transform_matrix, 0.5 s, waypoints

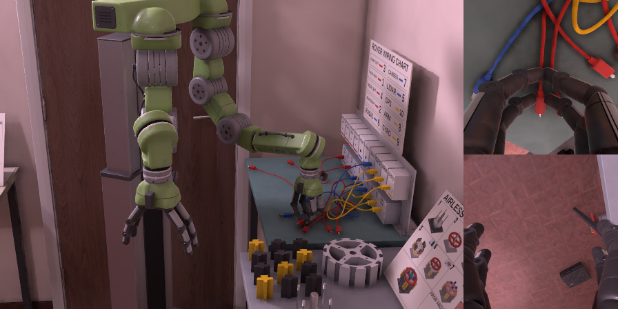R 297 -618 265, 0 0 -100, 100 7 0, 126, tips 18 -74 147, 18 74 147, -18 74 147, -18 -74 147. L 472 63 26, 1 1 -100, 89 -45 0, 0, tips 18 7 145, 18 -3 143, -18 -12 146, -18 12 146. Base. Camera 847 -1629 918, -33 87 -37, 93 36 1
right matrix: -0.070 0.998 -0.002 0.297 0.998 0.070 0.002 -0.618 0.003 -0.002 -1.000 0.265; gripper: 0.126; thumb: 0.018 -0.074 0.147; index: 0.018 0.074 0.147; middle: -0.018 0.074 0.147; ring: -0.018 -0.074 0.147
left matrix: 0.452 0.892 0.009 0.472 0.892 -0.452 0.014 0.063 0.017 0.002 -1.000 0.026; gripper: 0.000; thumb: 0.018 0.007 0.145; index: 0.018 -0.003 0.143; middle: -0.018 -0.012 0.146; ring: -0.018 0.012 0.146
base: 0.000 0.000 0.000

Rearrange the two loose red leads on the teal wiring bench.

right matrix: -0.070 0.998 -0.005 0.297 0.998 0.070 -0.001 -0.617 -0.001 -0.005 -1.000 0.265
left matrix: 0.452 0.892 0.007 0.472 0.892 -0.452 0.014 0.063 0.016 0.000 -1.000 0.034; thumb: 0.018 -0.009 0.137; index: 0.018 0.018 0.131; middle: -0.018 0.018 0.130; ring: -0.018 -0.019 0.130
